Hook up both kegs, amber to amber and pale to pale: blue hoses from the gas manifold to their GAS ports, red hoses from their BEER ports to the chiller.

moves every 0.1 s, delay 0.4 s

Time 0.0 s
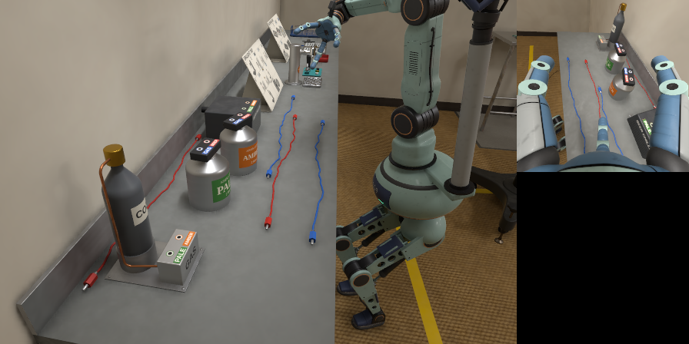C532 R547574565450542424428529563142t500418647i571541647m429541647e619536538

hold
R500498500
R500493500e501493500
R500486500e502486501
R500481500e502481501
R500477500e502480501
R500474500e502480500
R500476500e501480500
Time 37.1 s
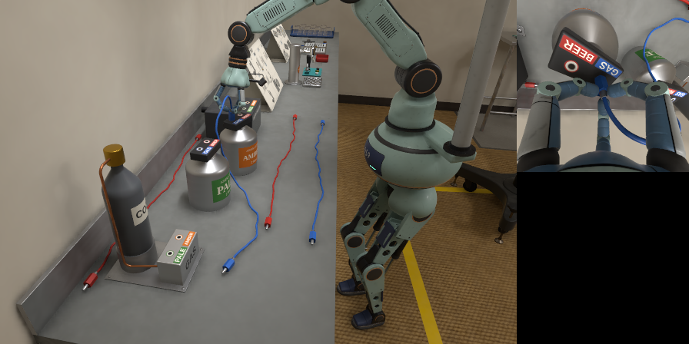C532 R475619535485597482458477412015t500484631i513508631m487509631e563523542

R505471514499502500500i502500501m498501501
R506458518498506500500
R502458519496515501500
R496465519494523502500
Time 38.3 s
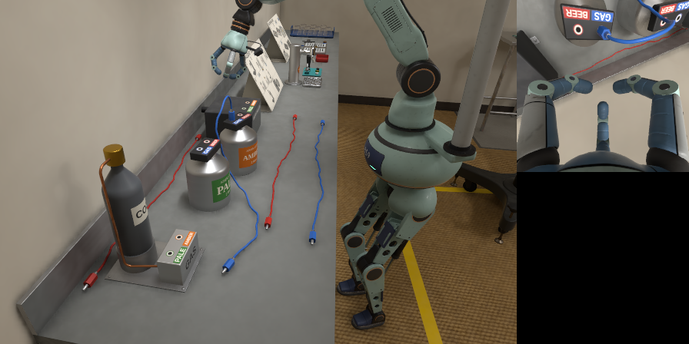C532 R467594551463590477419457460033t500475632i521512632m479512632e572515549

R483518504483524505500
R484520503481524504500
R486522501480523502500
R487522500479522501500
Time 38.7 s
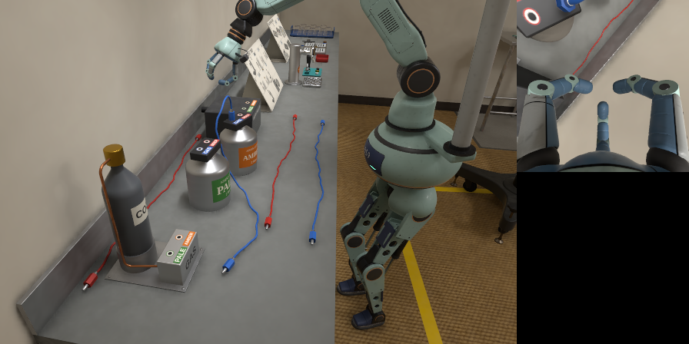C532 R458599554447581475416446505033t500475632i521512632m479513632e569518552

R488523499478522500500
R490523498478521498500
R491524496478520496500
R492524496477519495500
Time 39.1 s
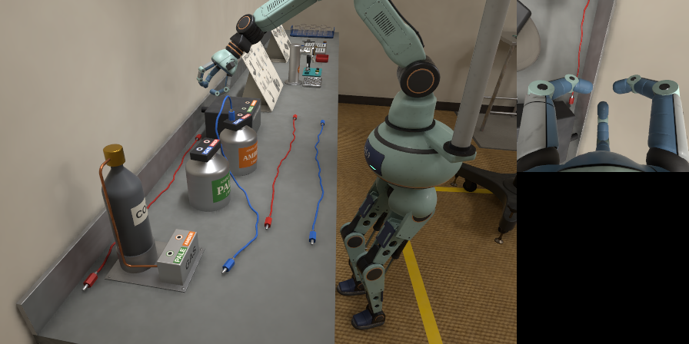C532 R451607554436572474425450544033t500475632i521512632m479513632e566521553

R493524495477519493500
R493523495478518492500
R493524495478518490500
R493524495478518489500
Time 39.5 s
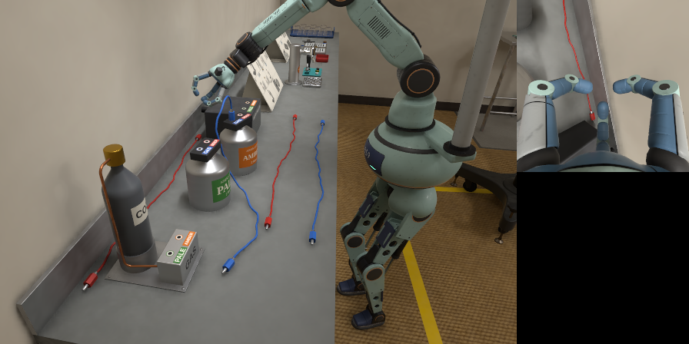C532 R447617553431566472443474578033t500475632i521512632m479513632e560527554

R493524495478518488500
R493524495479517487500
R493524495479518486500
R492524495480518486500
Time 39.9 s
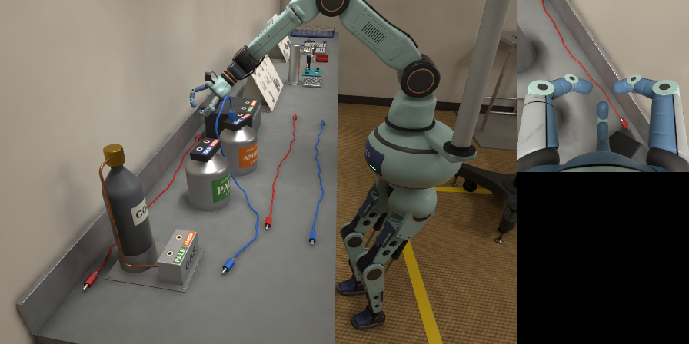C532 R443627551431566468467510594033t500475632i521512632m479513632e554534555

R491525495480518485500
R491526494480519485500
R490526494481519485500
R489526493481519486500
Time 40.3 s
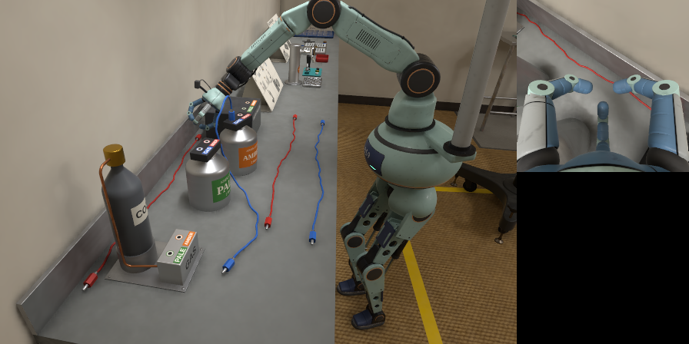C532 R440637549436568465497544590033t500475632i521512632m479513632e548542555

R488526492483518487500
R488524493485516489500
R490519494488512493500
R491515495492509496500
